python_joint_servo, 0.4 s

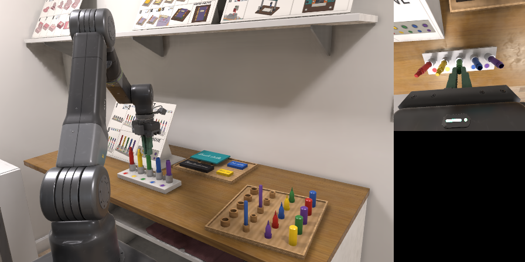R joints -39 42 77 0 60 38, 524 287 124, 0 0 -100, 0 -100 0, 9. Torso joints 480. Base. Camera -267 -615 529, 74 61 -27, 63 -78 -4
arm.servo_j([-0.673, 0.741, 1.351, 0.003, 1.051, 0.667])
arm.gripper.move(0.009)
torso.move(0.480)
base.move(0.000, 0.000, 0.000)

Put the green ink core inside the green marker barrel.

arm.servo_j([-0.673, 0.740, 1.351, 0.003, 1.052, 0.667])
arm.gripper.move(0.028)
